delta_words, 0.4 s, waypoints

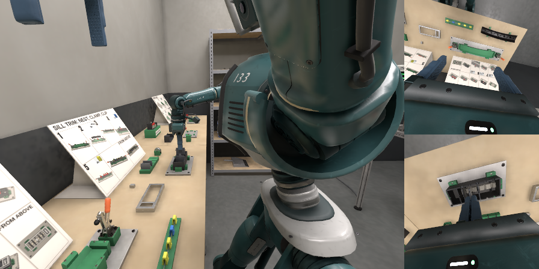R -110 292 841, 0 100 0, -3 0 -100, 2. L -160 -70 261, 0 100 0, -2 0 -100, 110. Base. Camera 386, -1 27 96, 100 2 0

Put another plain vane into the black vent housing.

R down 3 open 1
